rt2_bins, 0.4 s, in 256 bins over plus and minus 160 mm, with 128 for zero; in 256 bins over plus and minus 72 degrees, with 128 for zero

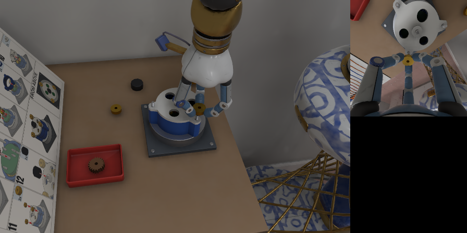R 432 5 120, 0 0 -100, -94 -34 0, 19, tips 0 -19 146, 15 8 146, -14 8 146. Base. Camera 568 404 565, -14 -64 -75, -99 16 5

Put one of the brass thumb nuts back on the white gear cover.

0 129 126 123 128 128 133 247 128 128 128 129 128 128 128 128 128 128 128 128
